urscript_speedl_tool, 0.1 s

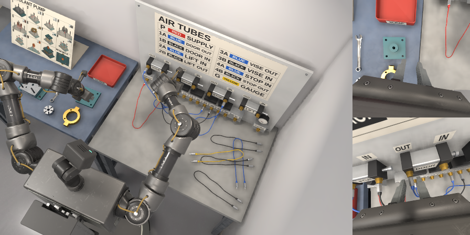R 65 1481 927, 27 79 55, 90 0 -44, 28. L -375 1491 845, 20 94 29, 82 0 -57, 28. Base. Camera 1692, 4 90 44, 100 -5 0

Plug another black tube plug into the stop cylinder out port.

speedl(in_tool([0.000, 0.000, 0.000, 0.00, 0.00, 0.00]), a=5) # right
rq_move(254) # right
speedl(in_tool([0.000, 0.000, 0.000, 0.00, 0.00, 0.00]), a=5) # left
rq_move(190) # left
set_base([0.000, 0.000, 0.00])
